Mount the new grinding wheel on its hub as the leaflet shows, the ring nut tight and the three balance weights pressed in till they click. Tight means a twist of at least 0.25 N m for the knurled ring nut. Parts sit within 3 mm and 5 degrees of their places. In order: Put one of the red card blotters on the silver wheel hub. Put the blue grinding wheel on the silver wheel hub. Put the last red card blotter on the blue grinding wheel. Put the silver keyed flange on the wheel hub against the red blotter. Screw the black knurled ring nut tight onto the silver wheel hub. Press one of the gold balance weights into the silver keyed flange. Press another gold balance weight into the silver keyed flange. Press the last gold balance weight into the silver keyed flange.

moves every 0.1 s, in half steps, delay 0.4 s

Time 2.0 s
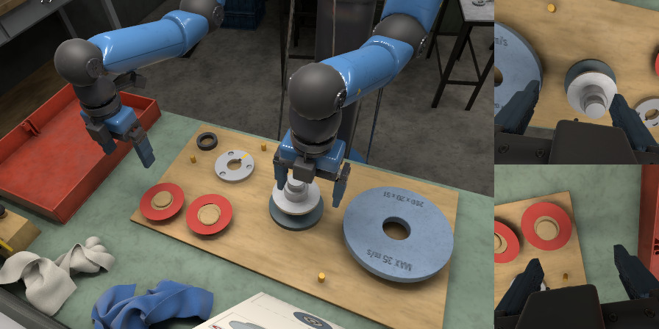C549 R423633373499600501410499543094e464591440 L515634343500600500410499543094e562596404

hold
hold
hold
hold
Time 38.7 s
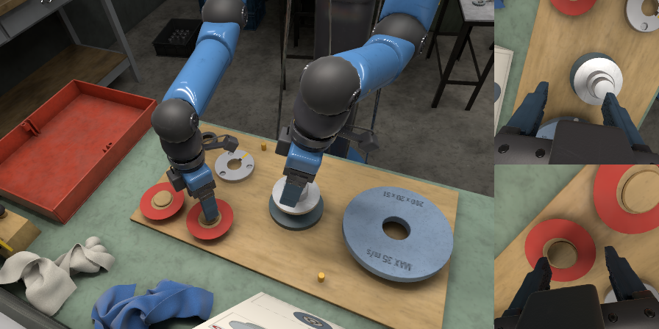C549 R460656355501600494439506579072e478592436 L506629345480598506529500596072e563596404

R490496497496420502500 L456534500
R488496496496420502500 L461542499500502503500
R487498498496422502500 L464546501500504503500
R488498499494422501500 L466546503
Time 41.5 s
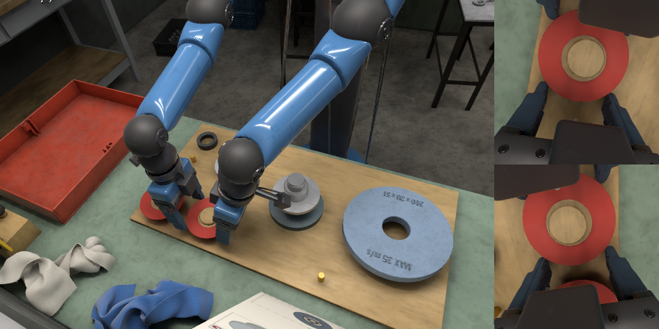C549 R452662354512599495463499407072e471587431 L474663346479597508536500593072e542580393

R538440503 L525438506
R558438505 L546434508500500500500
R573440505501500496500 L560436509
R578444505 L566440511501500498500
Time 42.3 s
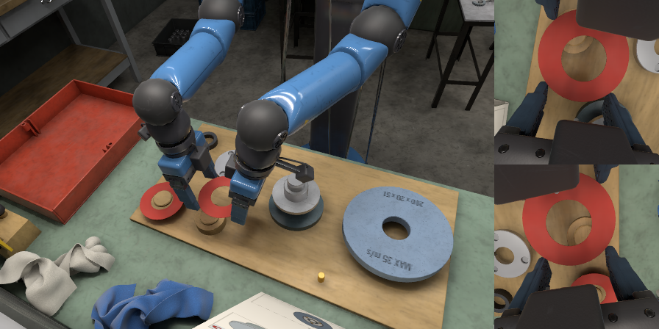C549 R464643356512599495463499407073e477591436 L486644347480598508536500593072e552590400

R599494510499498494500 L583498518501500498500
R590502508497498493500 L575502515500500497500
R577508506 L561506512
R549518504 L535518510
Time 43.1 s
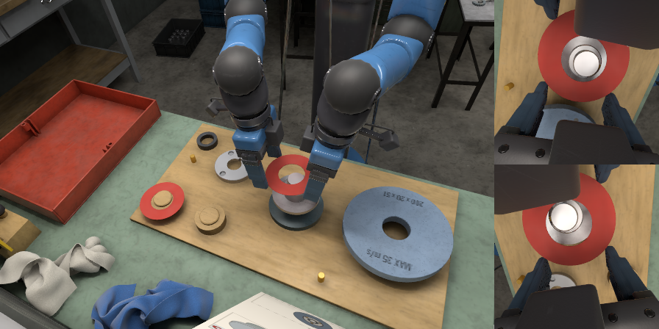C549 R498637360514599494463500407073e490596442 L521637352485599506536500593073e571601412

hold
hold
hold
R508506499 L495506504
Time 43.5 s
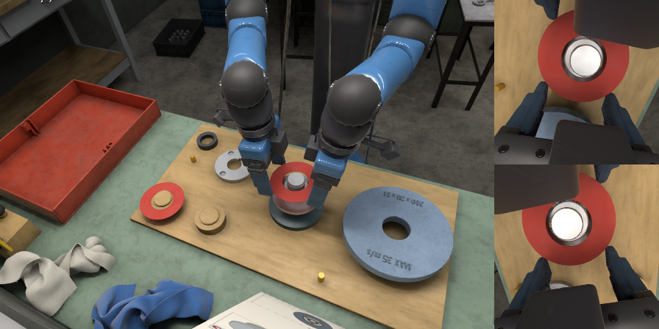C549 R499644361515599495463500407073e490597443 L521643352485599506536500593073e573602414

R510514497 L496516505
R508518499 L496520505
R508518499 L495518504
R507518497 L495520504
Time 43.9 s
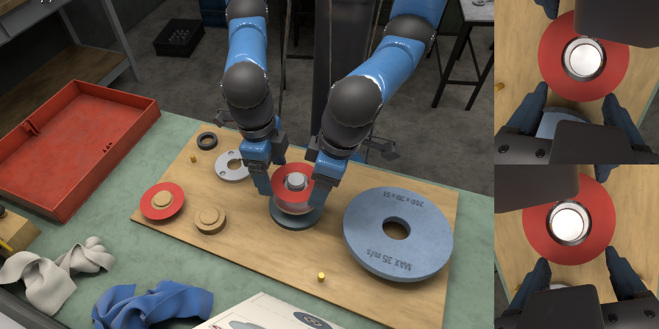C549 R499644361515599494463500407073e490597443 L522644352485599506536500593073e573602414

R508524496 L496524505
R508524496 L496524502
R508520496 L498524503
R500512500 L506514502
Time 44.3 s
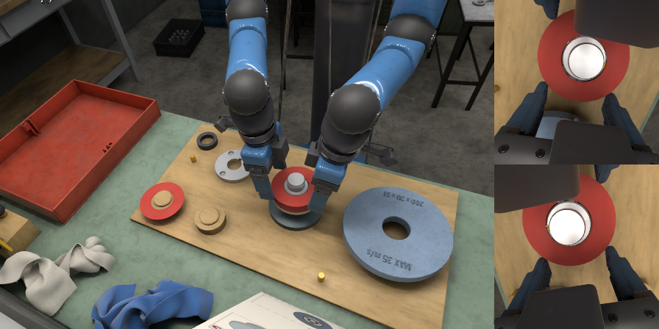C549 R499648361515599494463500407073e490597444 L522648352485599506536500593073e573602415

R492508504 L514506498
R492506504 L512502497
hold
hold
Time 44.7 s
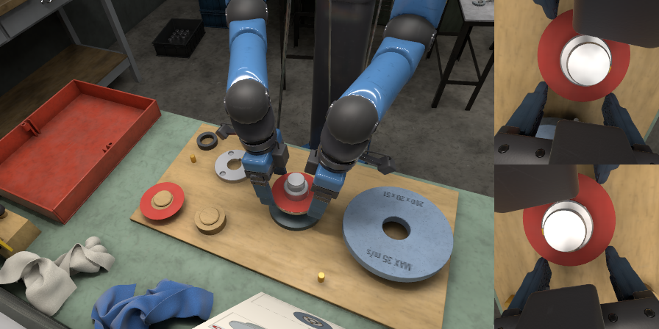C549 R499653361515599494464500407073e490597444 L522653352484599506536500593073e574603416

hold
R499498502
hold
R499500502
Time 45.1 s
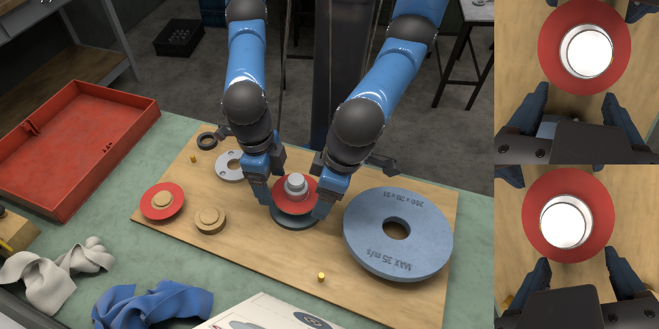C549 R498654361516599494464500407072e490598445 L524654352484598507536500593072e575603416

R499500502
hold
hold
R500480500 L500480500
R504458501500502500488 L507464497500502500488
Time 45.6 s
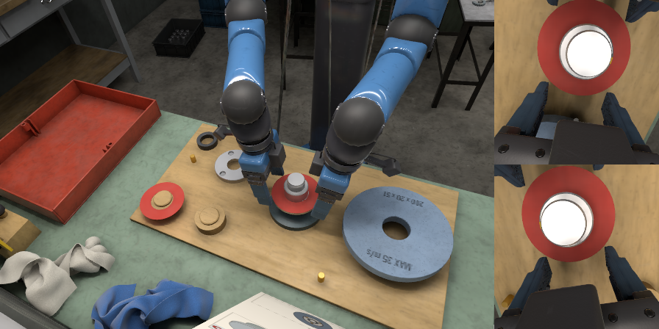C549 R498654362516599494464500407072e490598445 L524653352484598506536500593072e575603416

R517446497500504500500 L527474483500504500500
R533442492500506500500 L553494467500506500500
R548438485500508500500 L572506456500508500500
R561442480500512500500 L577510447500510500500
R575462475500514500500 L579508446500510500500
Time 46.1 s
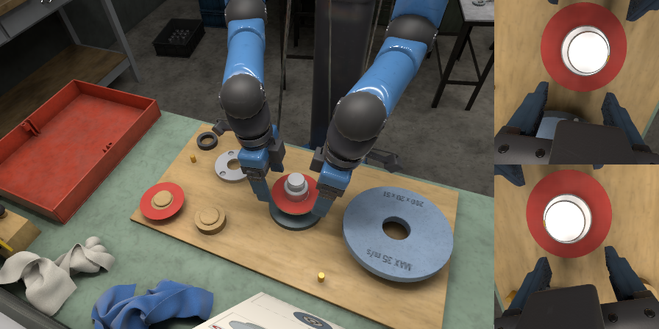C549 R498649362516599494463500407072e490598445 L524649352484598506537500593072e574603416

R582488473500516500500 L580504447498510499500
R579518473500516500500 L578504450498510499500
R574544477501514498500 L577504452498510499500
R559560483500512497500 L580504454498510499500
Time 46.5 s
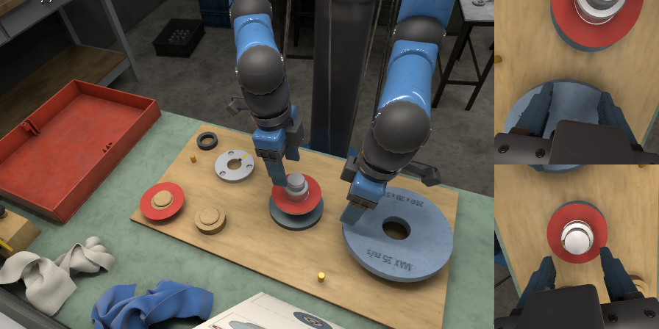C549 R508636359515599492457499410060e493596441 L539650343484598508542500591060e577602412

R543566489498508499500 L581502453500510500500
R527556493 L580502454501510498500
R516538495498504499500 L574502459500510497500
R507518497 L558502468498506499500
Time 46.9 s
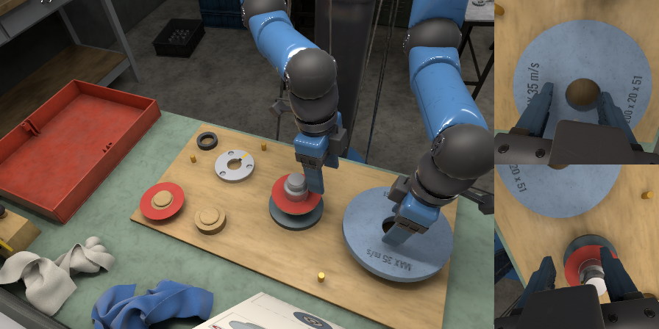C549 R526639353514599491446500416060e501592436 L556651331485598509549500587060e581600404

L538502478498504499500
R499500502 L518500488
hold
L500498500500500500500
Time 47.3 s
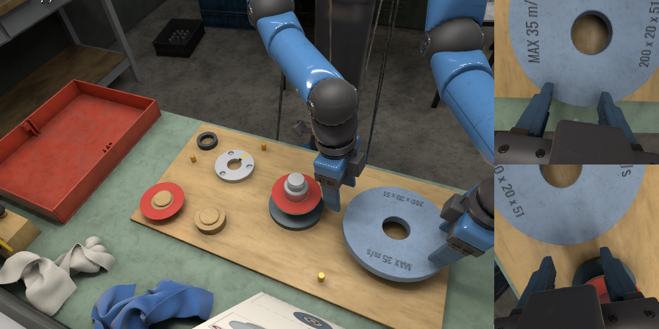C549 R533651351514599490442500418060e504590434 L574652321486598510556500583060e586596395

hold
hold
hold
R500500500
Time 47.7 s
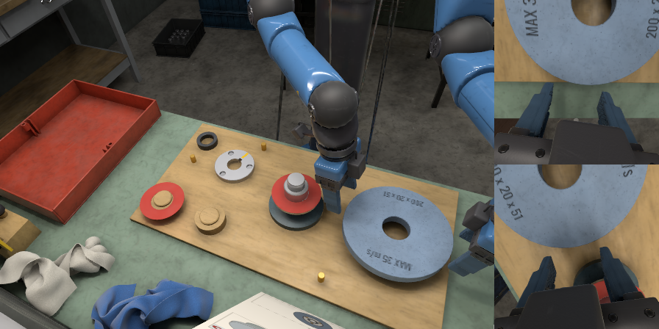C549 R533652351514598490442500418060e504590434 L580652318486599510558500582060e588594392

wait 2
R500514500 L499514502
R498530499 L499530502
R500538497 L500538503
R498538496 L500540500
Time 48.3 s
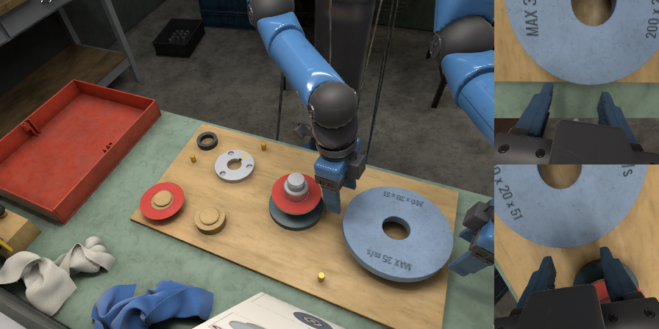C549 R533652351514598490442500418060e504590434 L580652318486598510558500582060e588594392

R501534496 L499534502
R505524496 L495522504
R512512494 L489510509
R517502490 L483502513
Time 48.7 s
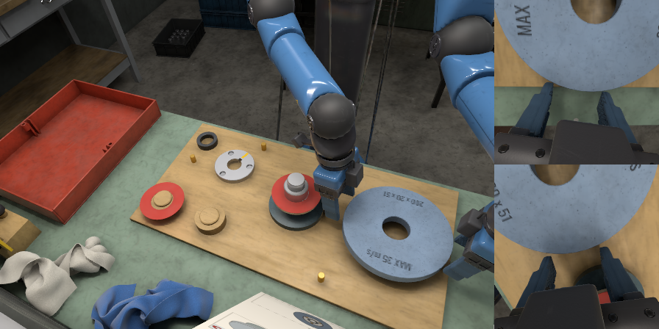C549 R533659351514598490442500418060e504590433 L580659319486598510558500582060e588594392

R513498492
L487500511
hold
hold
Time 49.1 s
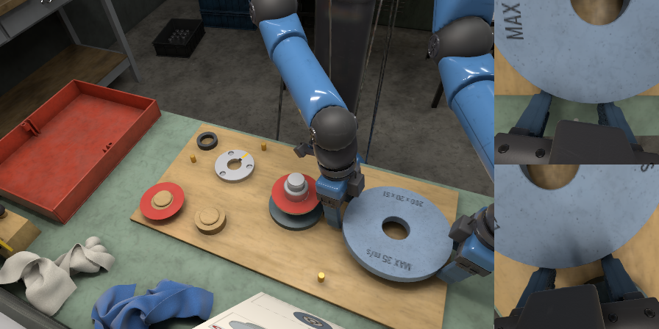C549 R535664350514599490442500418060e505588431 L578663319487599510558500582060e587594393

R511476491 L489480509
R511454491 L489460509
R513430489 L489438509
R512420494 L487428515
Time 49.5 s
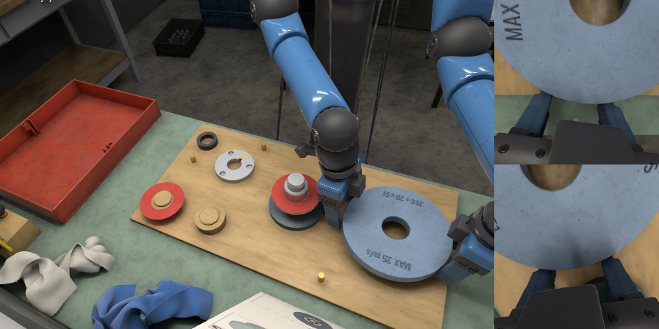C549 R535664350513599491443500418060e506587430 L578663319488599509558500581060e587595393

R504414498495500496500 L479426519
R490418503 L466432523
R466432513 L441446531
R442444525 L419458540
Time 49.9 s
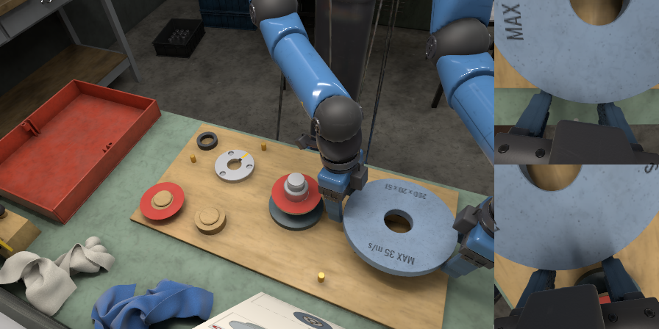C549 R534655350513599492442501418060e505588431 L578654319488599509558500581060e587595394

R429458533 L408466549
R424466537 L403470553
R423476538 L401478555
R423484538 L401486555
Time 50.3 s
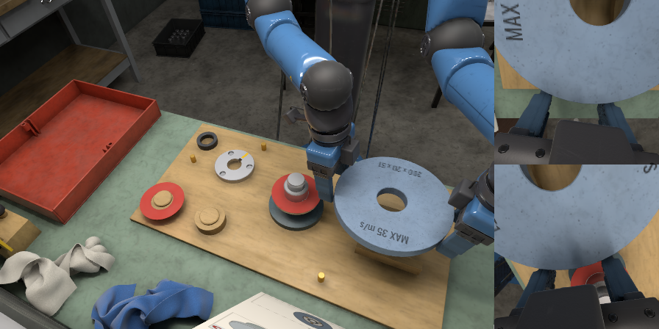C549 R527641353512599492443500418060e502591435 L571641323488599509558500582060e585596396

R425488539 L401492555
R429492537 L403496553
R442500529 L416502545
R462508522 L434508536
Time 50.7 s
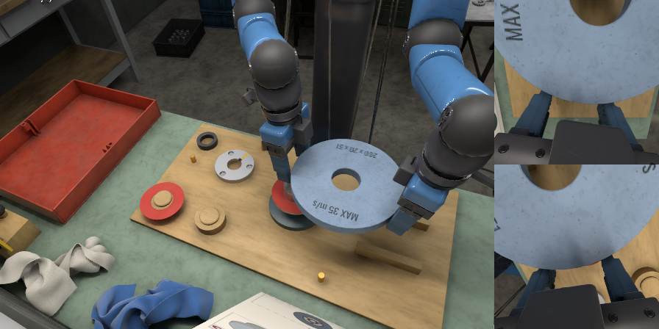C549 R508637362513599491443500418061e494597444 L551637332488599509557500582060e579598401

R487516508 L460518525
R505520496 L481522513
R513510492 L489512509
L489500509
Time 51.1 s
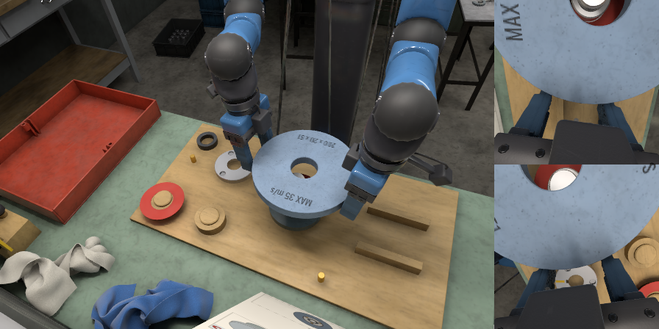C549 R491638371513599491443500418060e489601452 L535638340488599509558499582060e574599405

R513490492
hold
R512492494 L487494511
R510500493 L487504511
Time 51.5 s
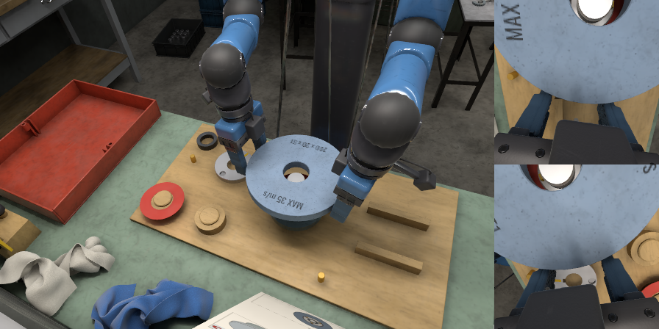C549 R489643372513599492442500418060e488602455 L533642341488599509558499582060e573600407

R511508491 L489514509
R513512492 L489518509
R512514494 L487516508
R512514494 L486514509
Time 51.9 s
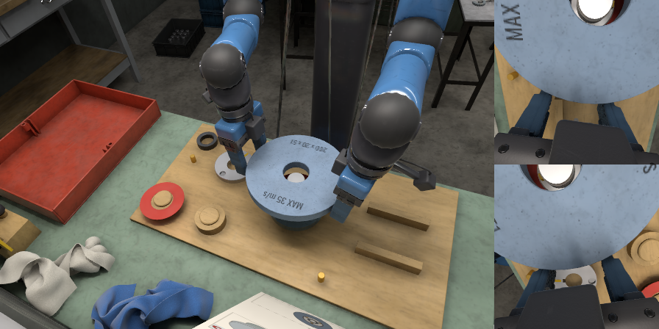C549 R489643372512599492442500418060e488602455 L532643341488599509558499581060e573600407

R512512494 L487514511
R513514492 L487518511
R513518492 L489522509
R511518491 L489522509
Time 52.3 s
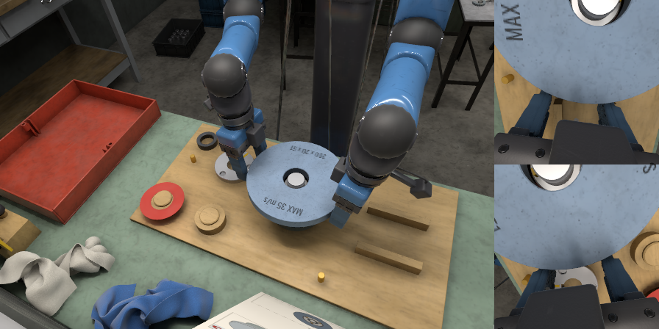C549 R489648372512599492442500418060e488602456 L532648341488599509558499581060e573600408

R511516491 L489520509
R513506492 L489510509
hold
hold
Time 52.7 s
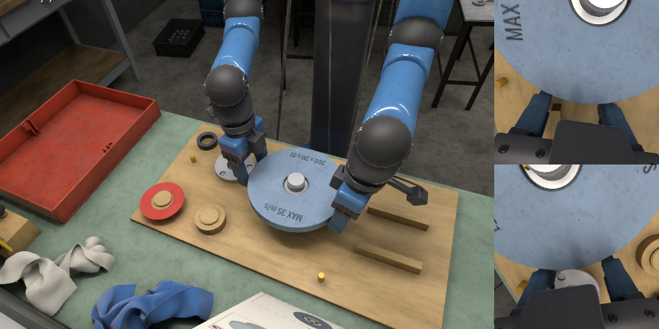C549 R489654372512599492442500418061e488602456 L532653341488599509558499581060e574600408

R505498496 L495504504
R498498503 L503504500
R493498507 L509502494
R489494509 L510496493
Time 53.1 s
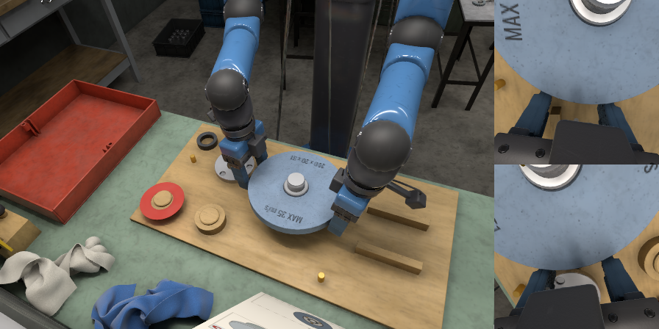C549 R489656372513599491442500418061e488602457 L532655341488599509558500581061e574600408

R494474505 L506472495
R497456500500500500480 L502450497500500500480
R480468498502494501500 L501444498
R459492495502486504500 L500446500
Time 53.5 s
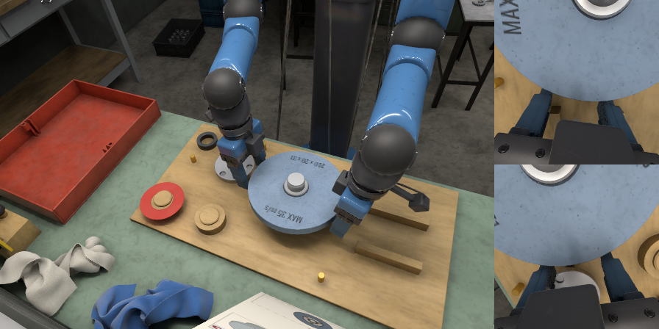C549 R487655373514599490442500418060e488602458 L533656341486599510558500582060e574600408

R449504493502484504500 L500446500
R441504492502484504500 L497448500500498500500
R440504491502482504500 L478458506502494501500
R438504490502480504500 L454468516502490501500
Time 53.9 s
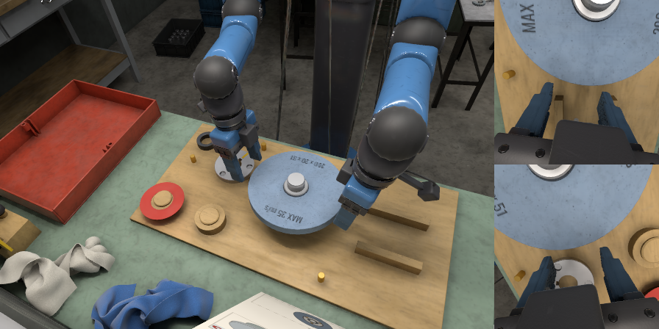C549 R484649372514599491445500416053e487602457 L534645340486599510558500582060e574600407

R435504490502480504500 L428482524502482504500
R435504490501482506500 L406496531502476504500
R437502489501482506500 L395500533502474504500
R437502492501480506500 L393498532504474505500
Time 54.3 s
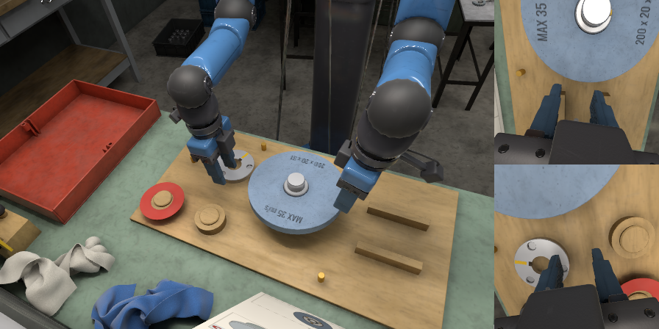C549 R471650370512599494457500409040e483600452 L531635341485598510555500584040e573599405

R435502490501480506500 L395500533504474505500
R435500490501482506500 L397502534501474506500
R435500488501482506500 L395500533500474507500
R435504488501480506500 L396500531501474506500
